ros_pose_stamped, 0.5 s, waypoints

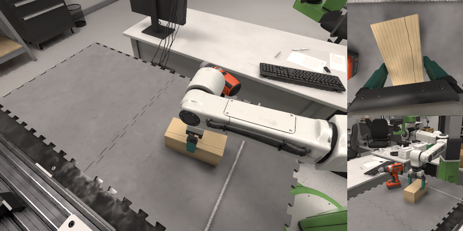R 309 509 80, 0 0 -100, -81 59 0, 94. Camera 49 649 574, 59 -14 -80, -24 -97 0
pose: {position: {x: 0.3091, y: 0.5090, z: 0.0797}, orientation: {x: 0.452, y: -0.892, z: 0.000, w: 0.001}}
gripper: {position: 0.0940}

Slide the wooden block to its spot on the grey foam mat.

pose: {position: {x: 0.3107, y: 0.5103, z: 0.0409}, orientation: {x: 0.456, y: -0.890, z: 0.000, w: 0.001}}
